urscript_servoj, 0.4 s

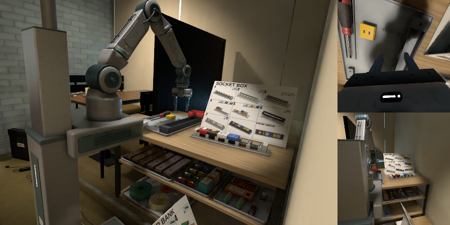R joints -1 32 -9 110 7 38 -35, 535 -46 93, 0 -1 -100, 40 -92 1, 58. Torso joints 598. Base. Camera -367 -729 323, 74 64 -22, 66 -75 5
servoj([-0.0253, 0.5626, -0.1506, 1.9286, 0.1235, 0.6547, -0.6140])
rq_move(120)
set_torso([0.598])
set_base([0.000, 0.000, 0.0000])

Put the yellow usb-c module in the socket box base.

servoj([-0.2316, 0.6066, -0.2106, 1.8680, 0.1811, 0.6838, -0.2278])
